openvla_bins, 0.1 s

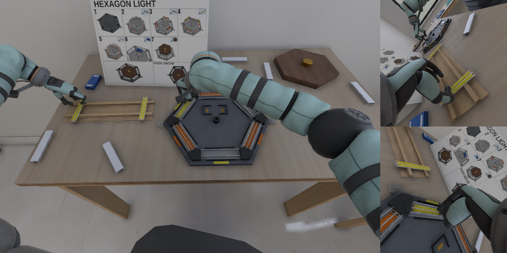R -18 -88 608, 3 59 81, -50 -69 52, 0, tips 18 37 67, 15 40 104, 5 37 62. L -401 -78 633, 9 58 81, -100 5 8, 16, tips 14 -19 91, 14 -59 91, 6 -37 63. Base. Head 12 46. Camera 494, -3 -59 -81

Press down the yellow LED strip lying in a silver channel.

127 129 131 128 128 128 0 128 128 128 128 128 128 128 128 128 125 130 132 128 128 128 52 128 128 128 128 128 128 128 128 128 128 128 128 128 128
